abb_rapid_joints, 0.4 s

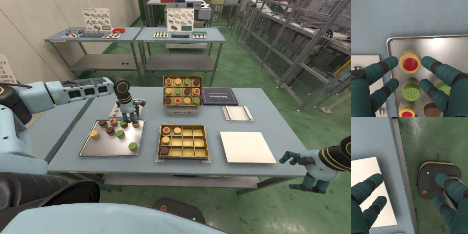R joints 92 94 -97 129 87 -86 -150, 347 -361 973, 0 0 -100, -100 -8 0, 70, tips 19 -43 131, 19 43 131, -19 43 131, -19 -43 131. L joints 100 67 -115 99 92 -73 44, 468 352 924, 0 -1 -100, -97 -23 0, 30, tips 19 23 130, 19 -23 131, -19 -24 131, -19 23 131. Torso joints 732. Base. Head 15 50. Camera 127 20 1428, 62 16 -77, 26 -97 0
T_ROB_R: MoveAbsJ [92.0,94.0,-97.3,128.6,86.5,-85.8,-150.1], vmax, fine, tool0;
T_ROB_R: g_MoveTo 69.7;
T_ROB_R: Set_thumb [18.6,-43.2,131.2];
T_ROB_R: Set_index [18.6,42.7,131.1];
T_ROB_R: Set_middle [-18.6,42.7,131.1];
T_ROB_R: Set_ring [-18.6,-42.6,131.1];
T_ROB_L: MoveAbsJ [99.8,67.0,-115.2,98.9,91.6,-73.3,44.2], vmax, fine, tool0;
T_ROB_L: g_MoveTo 30.3;
T_ROB_L: Set_thumb [19.2,23.3,130.5];
T_ROB_L: Set_index [18.6,-23.2,130.6];
T_ROB_L: Set_middle [-18.6,-23.6,130.9];
T_ROB_L: Set_ring [-18.6,23.0,130.5];
Set_torso [732.2];
Set_base [0.0,0.0,0.0];
Set_head [14.9,49.9];

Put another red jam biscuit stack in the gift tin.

T_ROB_R: MoveAbsJ [91.9,94.0,-97.4,128.6,86.4,-85.7,-150.1], vmax, fine, tool0;
T_ROB_R: g_MoveTo 69.3;
T_ROB_R: Set_thumb [18.6,-43.1,130.4];
T_ROB_R: Set_index [18.6,42.6,130.6];
T_ROB_R: Set_middle [-18.6,42.6,130.6];
T_ROB_R: Set_ring [-18.6,-42.6,130.6];
T_ROB_L: MoveAbsJ [99.3,66.5,-116.4,98.4,91.1,-71.8,44.4], vmax, fine, tool0;
T_ROB_L: g_MoveTo 31.7;
T_ROB_L: Set_thumb [18.2,24.3,130.5];
T_ROB_L: Set_index [18.6,-23.3,130.3];
T_ROB_L: Set_middle [-18.6,-24.6,130.9];
T_ROB_L: Set_ring [-18.6,25.0,130.5];
Set_base [0.2,0.0,0.0];
